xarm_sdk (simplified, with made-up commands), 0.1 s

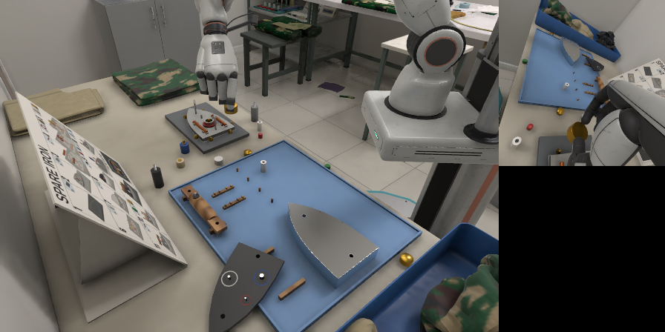R 606 68 114, -1 1 -100, -18 98 1, 16, tips 25 41 155, 25 93 157, 9 63 93, -14 60 83, -31 58 75. Base. Camera 475 902 551, 7 -79 -61, -100 -8 -2
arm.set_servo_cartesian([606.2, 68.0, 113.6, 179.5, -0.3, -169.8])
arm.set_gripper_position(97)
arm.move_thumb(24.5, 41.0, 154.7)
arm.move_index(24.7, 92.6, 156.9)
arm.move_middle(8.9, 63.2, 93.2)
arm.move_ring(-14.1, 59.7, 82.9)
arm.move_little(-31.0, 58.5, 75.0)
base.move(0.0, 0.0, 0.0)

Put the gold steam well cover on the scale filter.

arm.set_servo_cartesian([652.0, 42.7, 109.5, 179.9, 0.1, -169.9])
arm.set_gripper_position(2)
arm.move_thumb(25.5, 47.9, 152.7)
arm.move_index(25.7, 86.1, 154.1)
arm.move_middle(8.9, 63.6, 91.2)
arm.move_ring(-15.0, 60.4, 81.0)
arm.move_little(-30.8, 59.3, 73.3)
